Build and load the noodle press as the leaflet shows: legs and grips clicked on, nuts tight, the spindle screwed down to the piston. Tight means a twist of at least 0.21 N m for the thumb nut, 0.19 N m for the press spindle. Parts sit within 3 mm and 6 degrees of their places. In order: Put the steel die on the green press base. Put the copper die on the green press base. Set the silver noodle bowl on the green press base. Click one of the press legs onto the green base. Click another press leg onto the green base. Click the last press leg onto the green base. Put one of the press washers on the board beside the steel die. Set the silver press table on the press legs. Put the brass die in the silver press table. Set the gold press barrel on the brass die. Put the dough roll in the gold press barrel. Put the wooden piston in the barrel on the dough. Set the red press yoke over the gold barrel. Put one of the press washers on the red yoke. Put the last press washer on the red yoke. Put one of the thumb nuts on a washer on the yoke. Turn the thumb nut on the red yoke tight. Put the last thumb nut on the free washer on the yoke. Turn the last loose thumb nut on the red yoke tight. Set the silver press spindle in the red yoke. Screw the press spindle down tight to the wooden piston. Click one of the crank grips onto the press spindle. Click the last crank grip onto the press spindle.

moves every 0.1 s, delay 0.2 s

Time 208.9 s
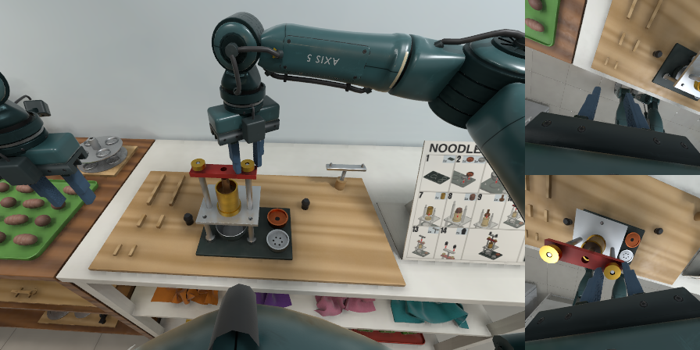C544 R495568333499600501596500529034e568520314 L416574313500600500599500513042e373524252

R500500500500556500500
R500500500500556500500
R500500500500556500500
R500500500500556500490e500492498
R500500500500556500500
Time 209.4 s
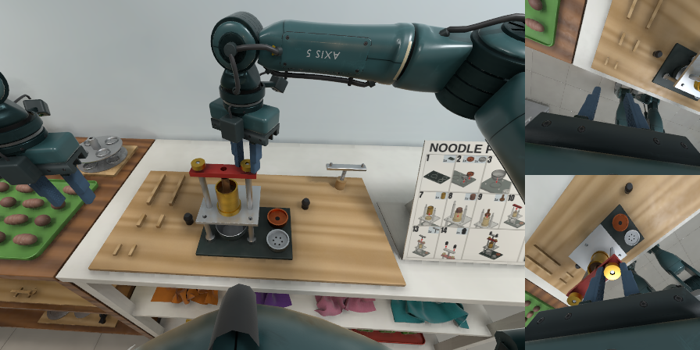C544 R495568333500600501573501432027e567517313 L416574313500600500599500513042e373524252

R500500500500556500500
R500500500500556500500
R500500500500556500500e500489496
R500500500500556500500
R500500500500556500500
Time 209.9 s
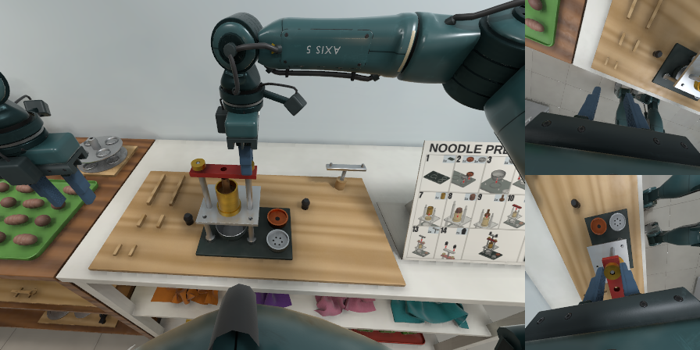C544 R495568333500600501488501401027e567514312 L416574313500600500599500513042e373524252

R500500500500556500500
R500500500500556500500
R500500500500556500500
R500500500500556500500e498487495
R500500500500556500500
